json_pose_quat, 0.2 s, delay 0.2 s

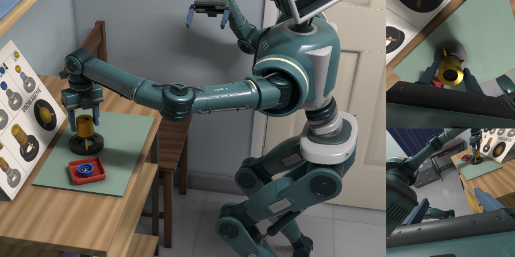R 362 -96 223, -8 92 -38, 99 4 -11, 110. L 571 415 86, 0 0 -100, -67 -75 0, 60. Base. Camera -174 1726 1090, 25 -79 -56, -95 -31 2
{"right": {"position": [0.362, -0.096, 0.223], "rotation": [0.431, -0.599, -0.576, -0.350], "gripper": 0.110}, "left": {"position": [0.571, 0.415, 0.086], "rotation": [0.003, -0.934, 0.357, 0.000], "gripper": 0.060}, "base": [0.000, 0.000, 0.000]}

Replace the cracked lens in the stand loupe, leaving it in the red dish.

{"left": {"position": [0.571, 0.416, 0.087], "rotation": [0.002, -0.966, 0.258, 0.000], "gripper": 0.016}}
